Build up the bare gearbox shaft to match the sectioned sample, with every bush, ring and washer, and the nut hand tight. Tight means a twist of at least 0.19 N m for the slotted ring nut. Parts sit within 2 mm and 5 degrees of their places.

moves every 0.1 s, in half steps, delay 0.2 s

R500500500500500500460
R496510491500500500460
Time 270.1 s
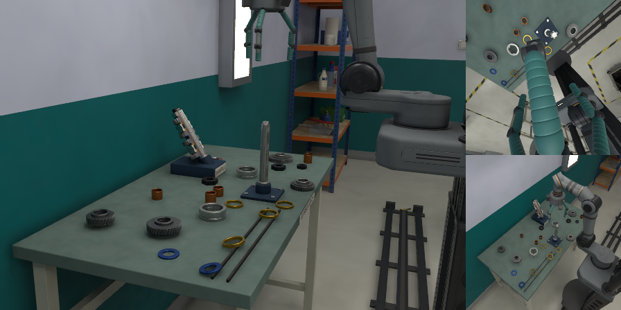C514 R524517592500600500535500594128e577456568

R492524474500500500460
R483542453500500500460
R478558434500500500460
R475568423500498500463
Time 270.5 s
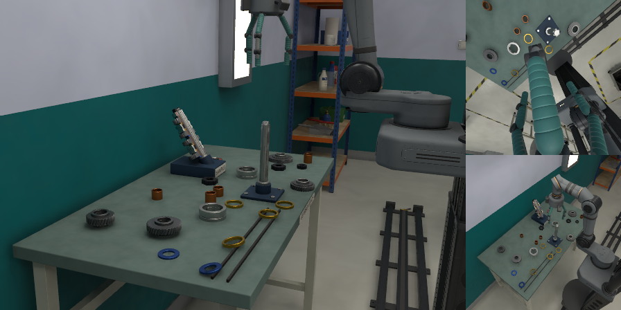C514 R523520588500600500535500594111e577456567

R474572421
R475572419
R474570418499498502500
R472570417
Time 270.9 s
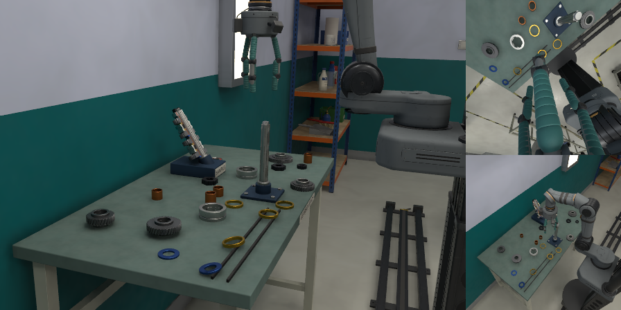C514 R518536571501600500534500594075e575456560

R472572417499496502500
R472572417
R473570420
R474570421501498503500
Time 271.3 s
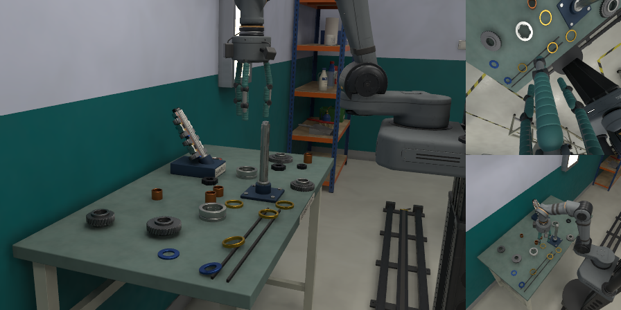C514 R512552554501600500532500595070e568457552

R474572421
R473572420499496502500
R473572420
R470572420498498503500
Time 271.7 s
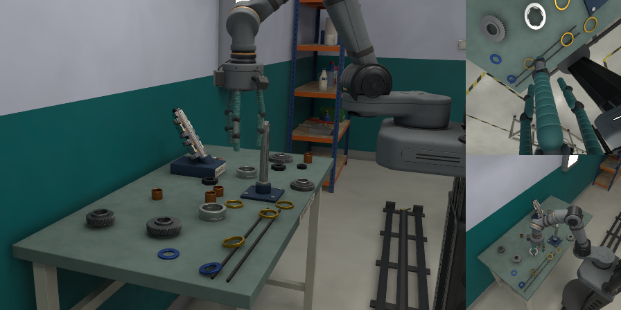C514 R506568536501600501531499595070e556461542

R471572419498498503500
R471572419
R471572419499496502500
R471572419
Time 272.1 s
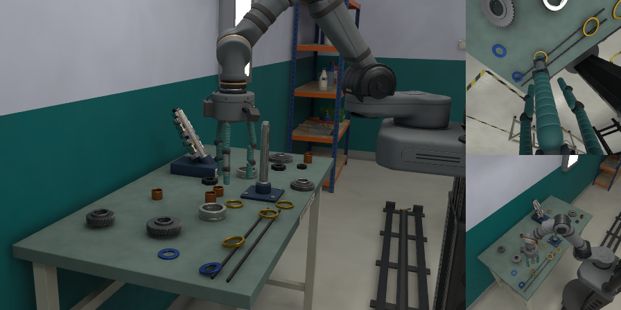C514 R501583519501600500530499595070e544469531

R471572419
R472570421498498503500
R474566425498496503500
R477558436
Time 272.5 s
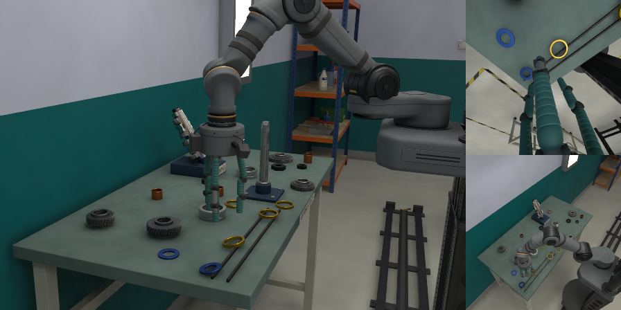C514 R495599501501600501528499596070e533482517

R482548448
R487534462
R491520476
R495508488
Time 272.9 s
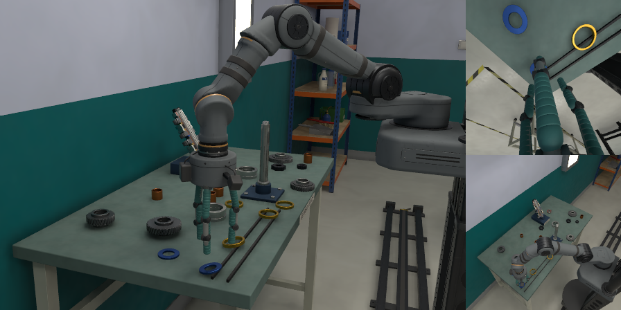C514 R491611488501600500527499596070e528495507

hold
R498500499
hold
hold
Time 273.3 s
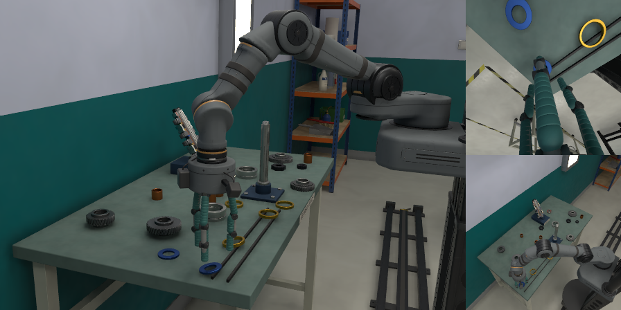C514 R490613486500600500527500596070e528498505

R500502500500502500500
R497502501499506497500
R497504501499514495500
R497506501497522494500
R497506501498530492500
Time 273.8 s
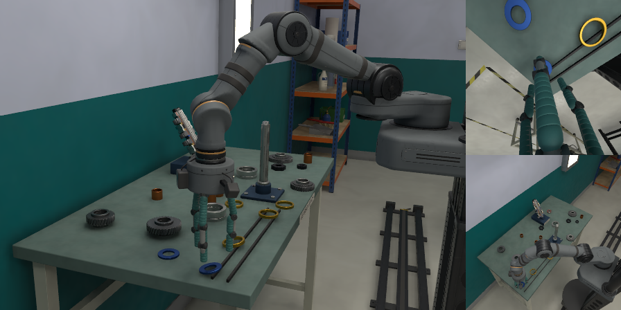C514 R489613486501600499530500595070e527499505

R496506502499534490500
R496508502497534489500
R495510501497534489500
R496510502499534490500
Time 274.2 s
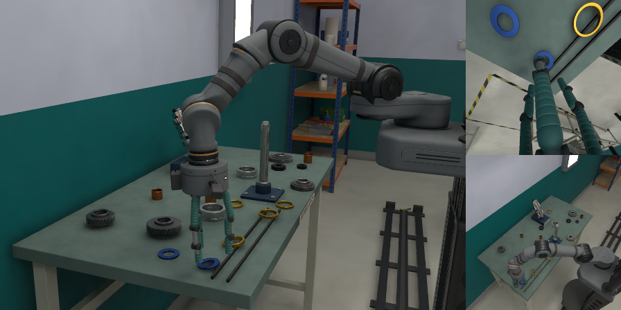C514 R489615486508600497551499586070e525502506

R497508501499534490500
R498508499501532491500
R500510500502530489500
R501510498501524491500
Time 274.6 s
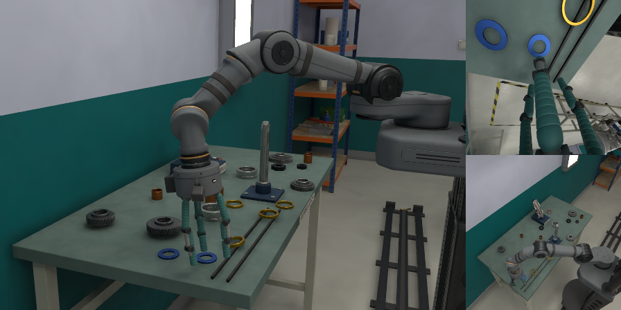C514 R488617486515599493572494570070e522508508

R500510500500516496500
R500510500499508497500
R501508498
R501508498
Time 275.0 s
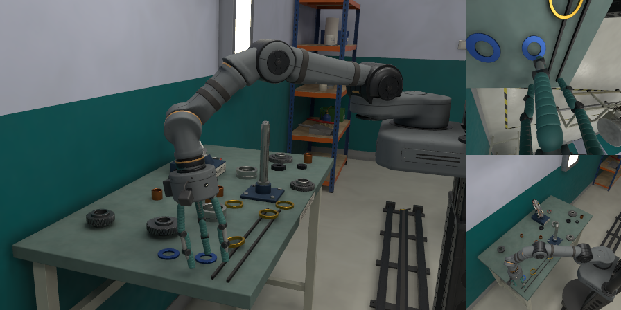C514 R488619486519598491581489557070e520513509

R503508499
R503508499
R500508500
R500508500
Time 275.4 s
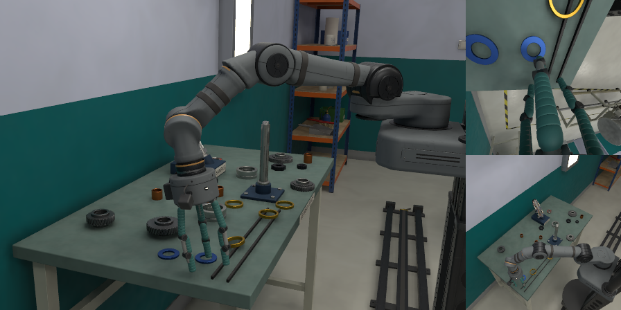C514 R489621486519598491581489557070e520515509

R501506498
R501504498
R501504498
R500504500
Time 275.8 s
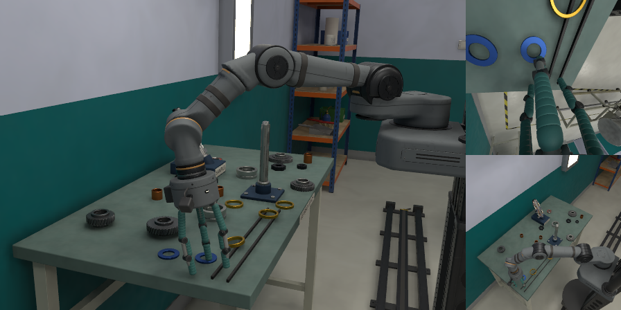C514 R489622486519598491581489557070e520516509

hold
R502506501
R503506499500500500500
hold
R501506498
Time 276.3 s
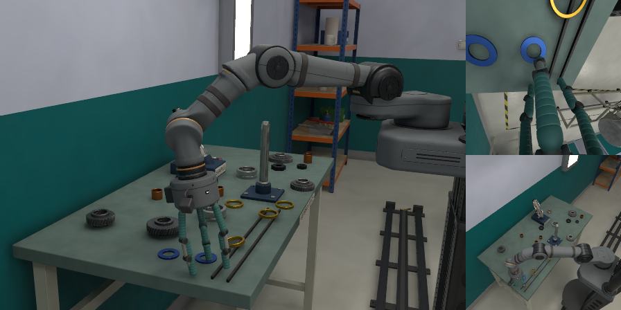C514 R489623486519598491581489557070e520516509

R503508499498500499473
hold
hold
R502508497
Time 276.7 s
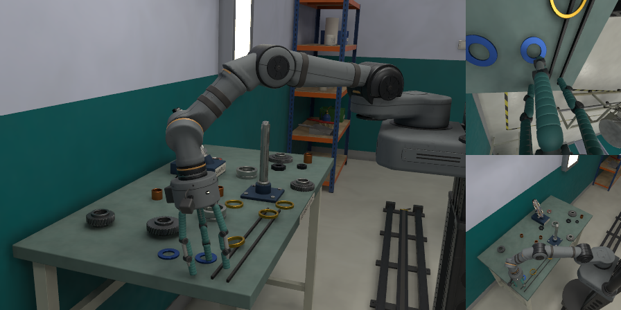C514 R489623486518598492581490557068e520516509

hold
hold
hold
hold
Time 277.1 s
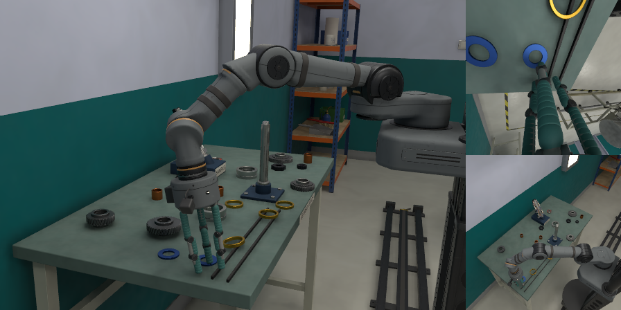C514 R489623486519598492582489557043e520516509

R502500497
R502492497498500499527
R499480497500502500500
R499470502502508501500
R500466507503516502500
R498466511505522503500
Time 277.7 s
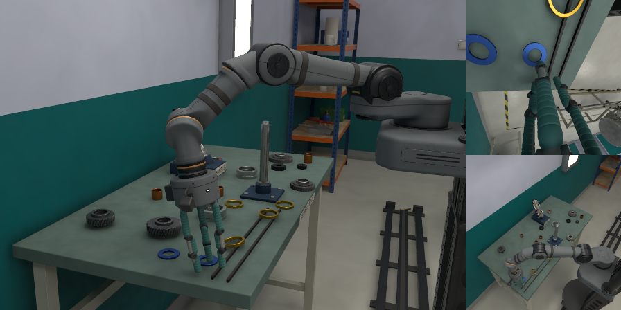C514 R489621486519598492582489556051e520514509

R497468517508528502500
R496470523510534503500
R494476527509536505500
R497482526509536505500
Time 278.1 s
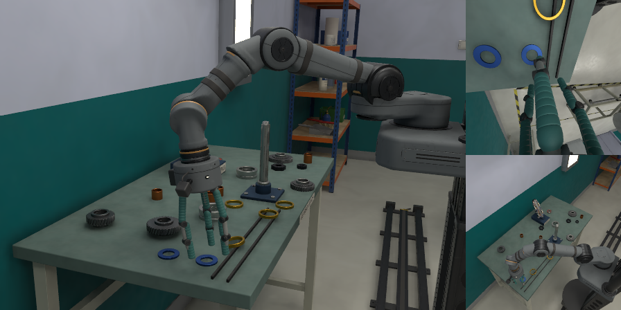C514 R489613488515599493590489542070e522505510

R496488523507536504500
R497494521507536504500
R498500520509536505500
R496506514508536507500
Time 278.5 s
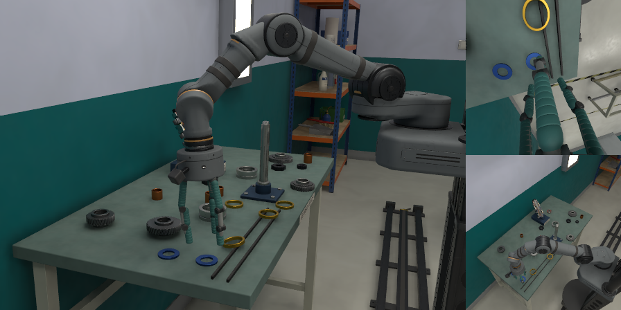C514 R488609494510599495599491515070e524499512

R498512508506536506500
R499518506506536506500
R498516503504532505500
R499512502504526505500
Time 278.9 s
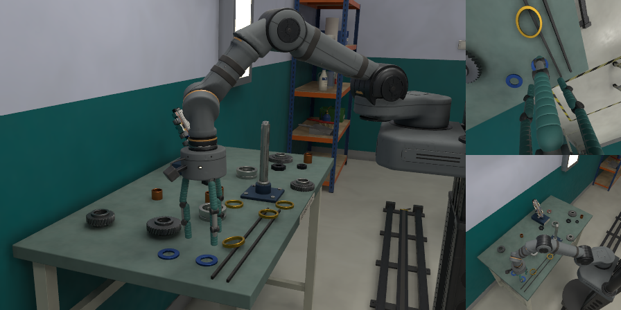C514 R487610497504600498599495486070e526497511

R500508500502516504500
R500506500501510503500
hold
R500502500
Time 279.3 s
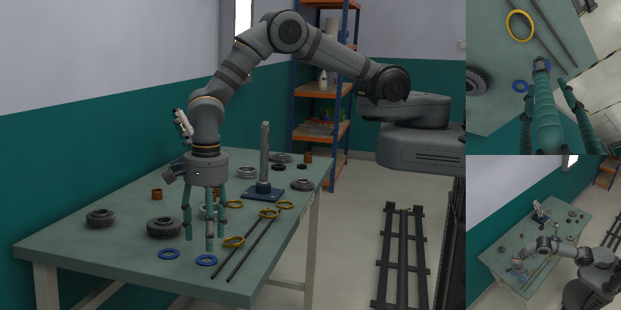C514 R487613497501600500594499467070e526497510

hold
hold
R502518501
R503536502
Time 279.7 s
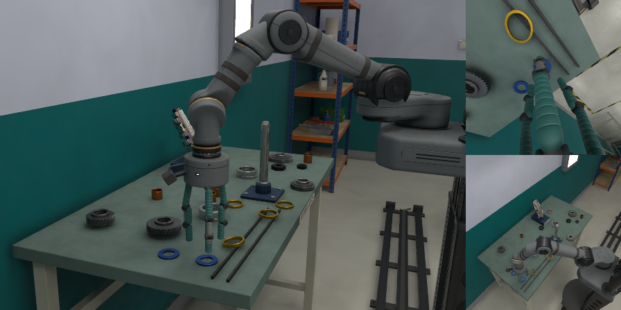C514 R487613497500600500594500465070e526497509

R502542501
R500540500
R500532500
R500520500
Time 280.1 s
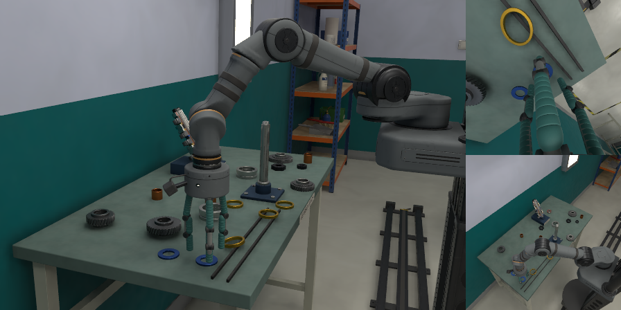C514 R487621498501600500594499465070e524502509

R500508500
hold
hold
R500500500500500500473
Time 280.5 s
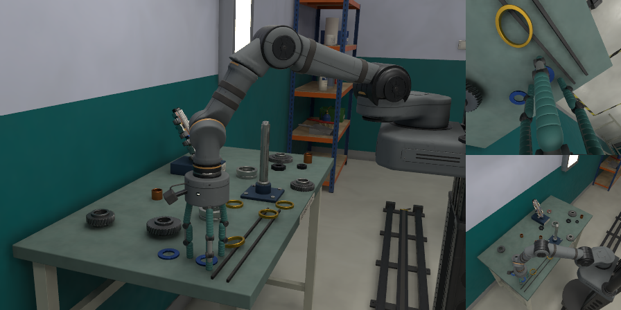C514 R487625498500600500594500465070e523505509

hold
hold
hold
hold
hold
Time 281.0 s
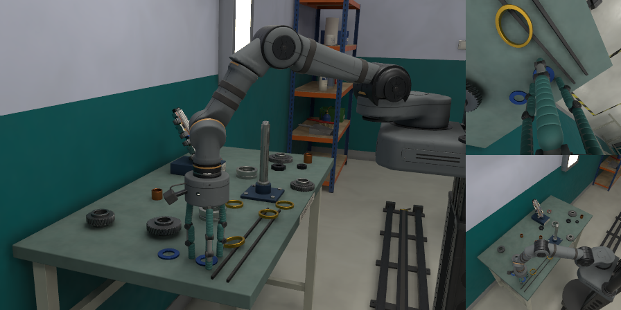C514 R487625498500600500594500465056e523505509

hold
hold
R500500500500500500490
hold
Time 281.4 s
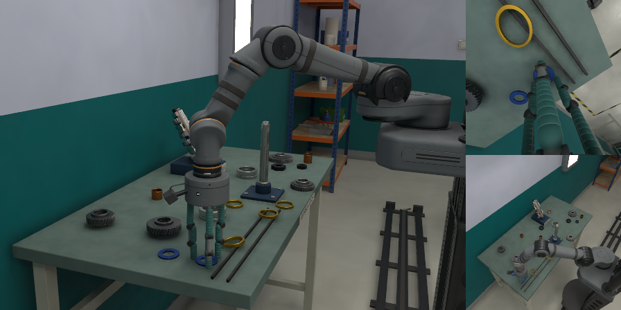C514 R487625498500600500594500465050e523505509

hold
hold
hold
R501482503
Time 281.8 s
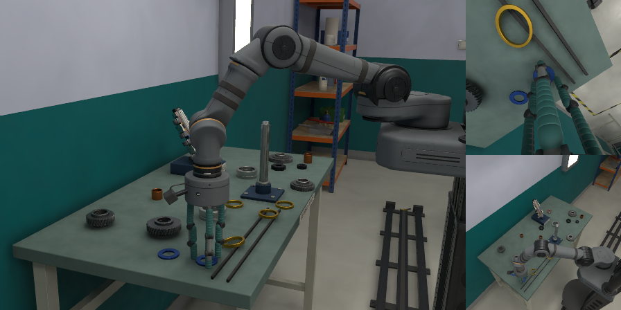C514 R487625498500600500594500465050e523505509

R502462508
R509446528
R518440552
R524440571
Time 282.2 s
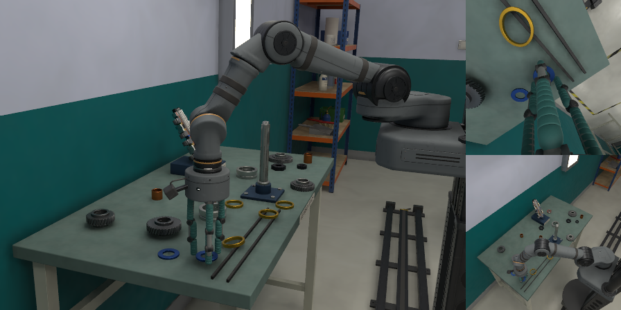C514 R487621498500600500594500465049e524502509

R528442583501500498500
R532446588
R534448589
R533450591
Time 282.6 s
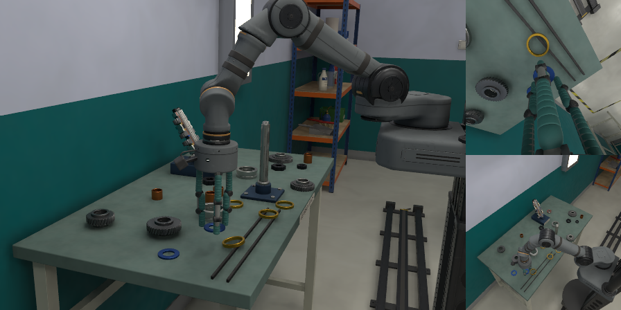C514 R492608513499600499594501465049e529488519

R531452594
R532452592
R533452591
R533450591
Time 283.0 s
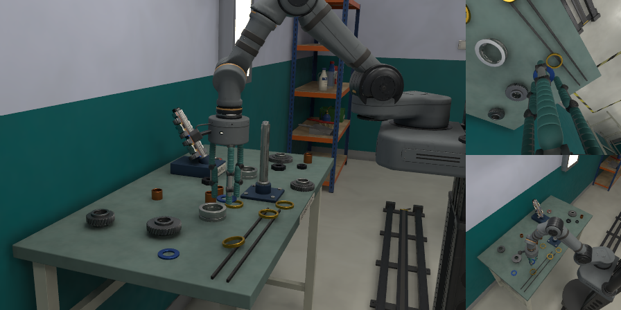C514 R499596532499600500594501465049e536476533

R531448590
R531448590
R531450590
R530450591e542480540
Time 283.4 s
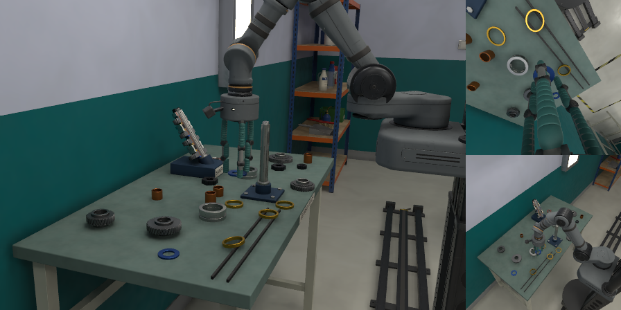C514 R506585552499600500594501465049e546467545

R533450591
R534450589
R533450591
R531450590
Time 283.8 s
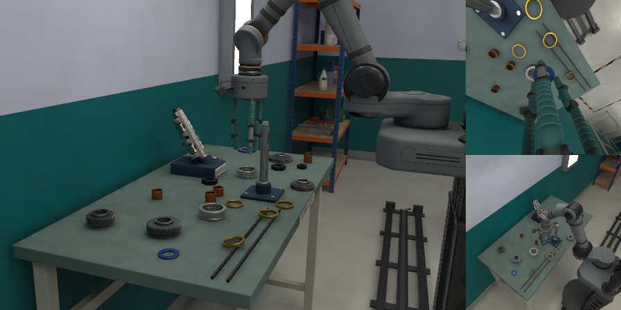C514 R513574572499600500594500465049e555462555

R531450590
R531454590
R531460587
R527472580
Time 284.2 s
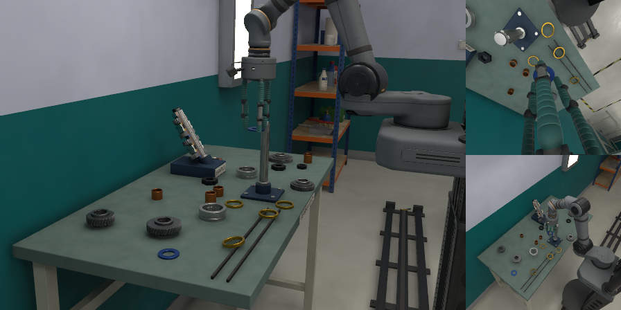C514 R520563591500600500594500465049e563460564

R522486570
R518506557
R514520543
R508522523
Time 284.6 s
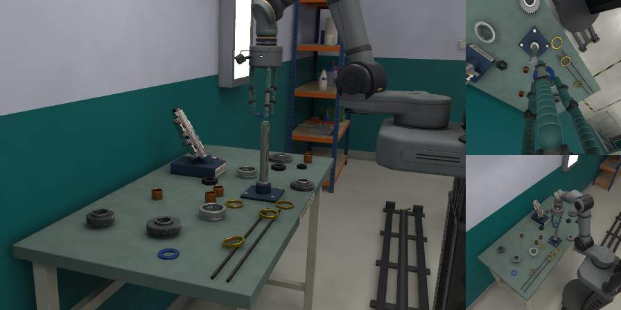C514 R526556609500600499594500465049e567460573

R503518506
R500510500
hold
hold
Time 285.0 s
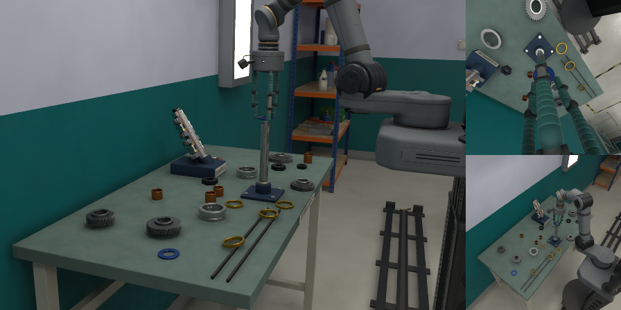C514 R528561615500600500594500465049e566461578

hold
R497506501497500489500
R495514501493500480500
R494518503495500485500
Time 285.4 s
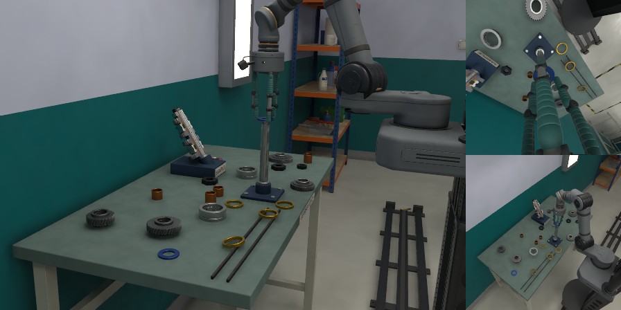C514 R528561615501600500594499465049e565461578

R496516502498500496500
R501508498
hold
R501502498
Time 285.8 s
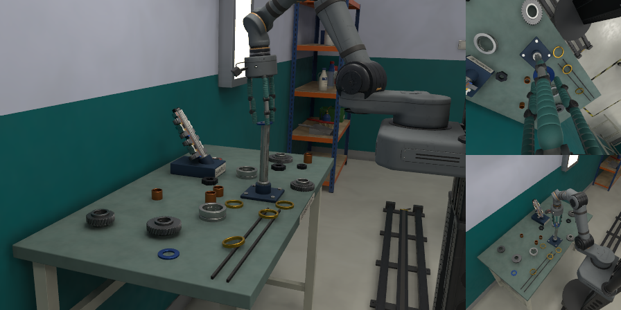C514 R527564615510599496593489465049e559465582

R505502499
R508502498
R505502499
R503504499501500503500
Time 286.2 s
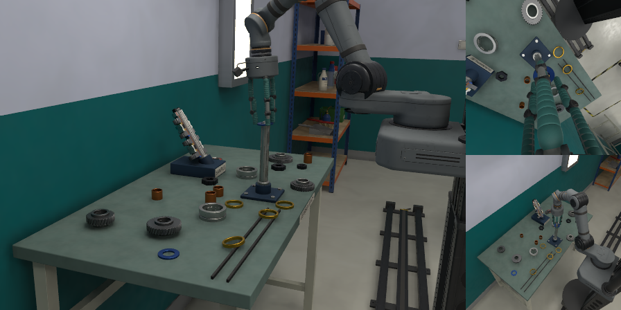C514 R528565615509600497593490465049e560464582

R501506498502500508500
hold
hold
hold
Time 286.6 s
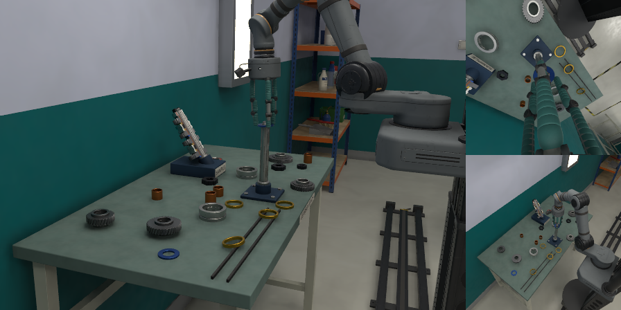C514 R528566615505600498594494465049e561463581

R500504500503500506500
R500508500505502512500
R501522498
R498544499501500503500
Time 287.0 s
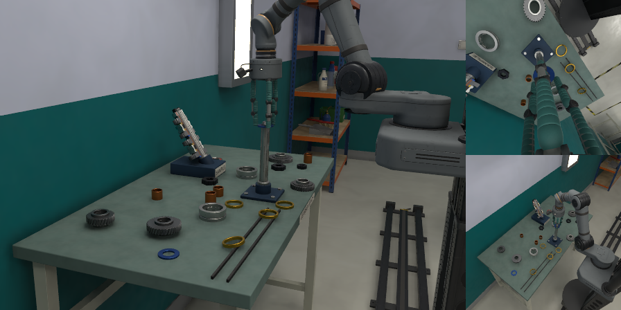C514 R528567615502600499594498465049e562463580

R498566499500498500500
R498578499
R498582499
R500580500
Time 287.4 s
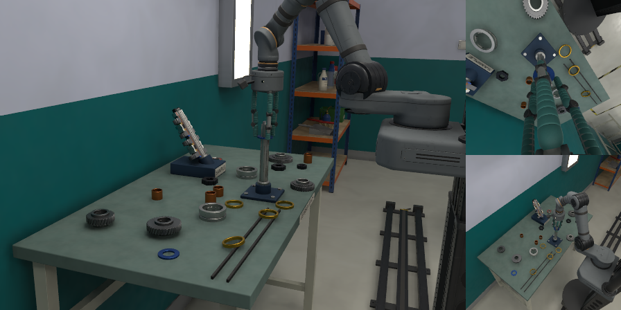C514 R528578615500600500594500465049e560465582

R498568499
R500554500
R500538500
R498524499500500500516
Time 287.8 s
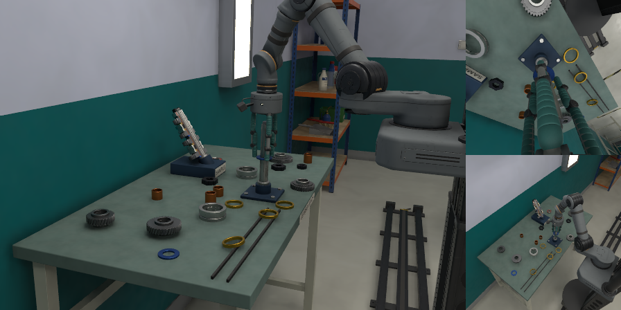C514 R528594615500600500594500465049e553472589

R498510499
R500502500
hold
hold
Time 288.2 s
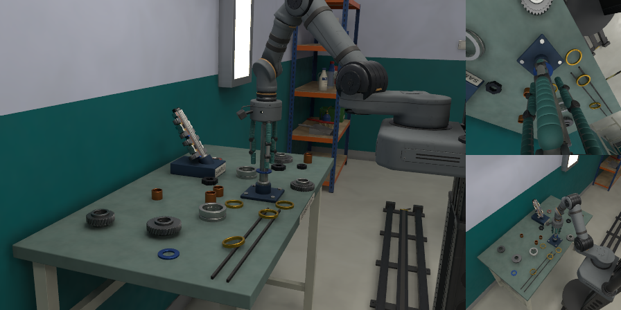C514 R528599615500600500594500465059e550475591

hold
hold
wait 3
R500478500500500500488
R500452500
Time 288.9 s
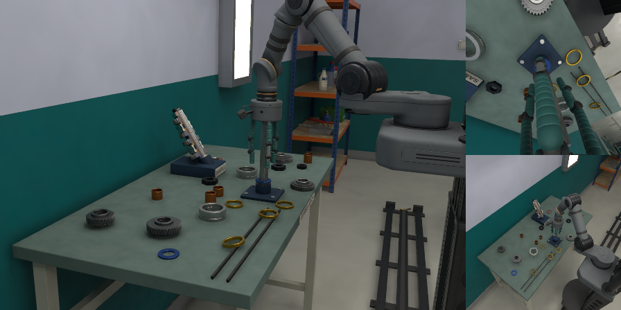C514 R528598615500600500594500465065e551475591

R500424500
R500404500
R498394499
R498396499
